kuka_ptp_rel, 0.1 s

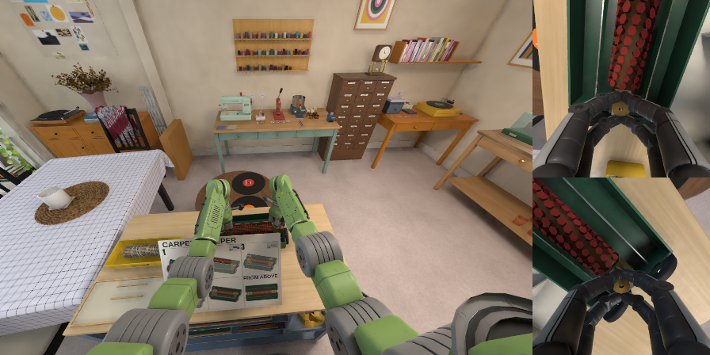R joints -9 27 43 20 145 109 -162, 628 -113 967, 0 0 -100, 71 -70 0, 0, tips 19 -5 146, 18 6 146, -18 5 146, -18 -6 146. L joints -7 35 10 55 136 125 152, 627 131 966, 0 0 -100, -99 -15 0, 0, tips 19 4 146, 18 -7 146, -18 -6 146, -18 5 146. Torso joints 847. Base. Camera 122 -8 1703, 75 -7 -65, -9 -100 0

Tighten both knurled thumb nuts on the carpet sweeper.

R: PTP_REL {A1 -0.02, A2 0.18, A3 -0.45, A4 0.31, A5 -0.05, A6 0.12, A7 2.44}
R: SET_thumb({thumb_x -0.4, thumb_y 2.2, thumb_z -1.1})
R: SET_index({index_x 0.0, index_y -2.9, index_z -2.6})
R: SET_middle({middle_x 0.0, middle_y -2.8, middle_z -2.0})
R: SET_ring({ring_x 0.0, ring_y 2.0, ring_z -2.0})
L: PTP_REL {A1 0.06, A2 -0.02, A3 0.16, A4 -0.24, A5 0.06, A6 -0.07, A7 -2.50}
L: SET_thumb({thumb_x -0.4, thumb_y -1.6, thumb_z -1.1})
L: SET_index({index_x 0.0, index_y 2.1, index_z -1.4})
L: SET_middle({middle_x 0.0, middle_y 2.0, middle_z -1.9})
L: SET_ring({ring_x 0.0, ring_y -2.0, ring_z -1.9})
